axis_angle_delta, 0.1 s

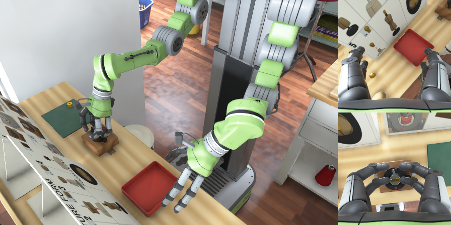R 579 -149 66, 38 -3 -93, -8 -100 0, 18, tips 19 -17 131, 18 17 131, -18 20 132, -18 -20 132. L 565 223 166, 47 -36 -81, -74 -66 -13, 126, tips 18 74 147, 18 -74 147, -18 -74 147, -18 74 147. Base. Camera 864 494 781, -52 -51 -68, -71 71 1

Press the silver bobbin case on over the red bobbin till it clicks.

right position: 0.0 0.0 0.1; gripper: 1.8; index: 0.0 0.0 0.0; middle: 0.0 -1.5 -0.9; ring: 0.0 1.5 -0.9
left position: 0.0 0.0 0.0
base: 0.0 0.0 0.0
